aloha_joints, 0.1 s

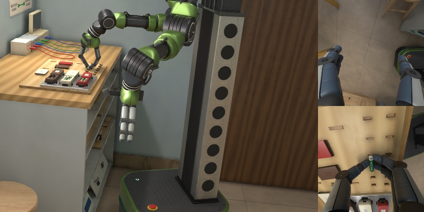R joints -2 -19 111 -17 -56 -153, 408 -238 831, 0 0 -100, -94 35 0, 5, tips 0 -11 145, 12 12 147, -12 12 146. L joints 51 28 60 23 -115 33, 440 592 846, 10 7 -99, -16 -98 -9, 126, tips 0 75 145, 12 -74 147, -12 -74 147. Torso joints 701. Base. Camera 800 1916 1413, -31 -89 -33, -95 30 10
[0.884, 0.483, 1.041, 0.393, -2.008, 0.571, 1.00, 0.000, 0.075, 0.145, 0.012, -0.074, 0.147, -0.012, -0.074, 0.147, -0.027, -0.324, 1.943, -0.294, -0.975, -2.677, 0.04, 0.000, -0.011, 0.145, 0.012, 0.012, 0.147, -0.012, 0.012, 0.146, 0.701, 0.000, 0.000, 0.000]

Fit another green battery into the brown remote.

[0.884, 0.483, 1.041, 0.393, -2.008, 0.571, 1.00, 0.000, 0.075, 0.145, 0.012, -0.074, 0.147, -0.012, -0.074, 0.147, -0.026, -0.323, 1.942, -0.292, -0.974, -2.678, 0.00, 0.000, -0.002, 0.141, 0.012, 0.004, 0.144, -0.012, 0.003, 0.143, 0.701, 0.000, 0.000, 0.000]
